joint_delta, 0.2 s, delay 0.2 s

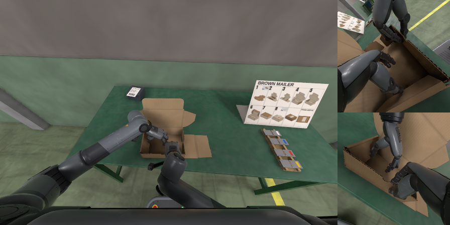R joints -6 19 -63 122 -31 -84 62, 357 -5 61, 3 0 -100, 100 -2 3, 0, tips 17 37 123, 24 50 124, 6 52 124, -13 51 121. L joints 20 39 -43 112 62 -72 -40, 443 74 34, 0 12 -99, 2 99 12, 70, tips 17 -6 124, 28 -92 125, 6 -92 125, -17 -92 121. Torso joints 765. Base. Head 0 49. Camera 127 0 667, 66 0 -75, 0 -100 0

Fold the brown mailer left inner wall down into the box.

R500501502495503502501500t505526489i498479488m500497499r500497499 L494516535542536490511484t500503500i500503500m500502500r500501500 B500500500 E499500
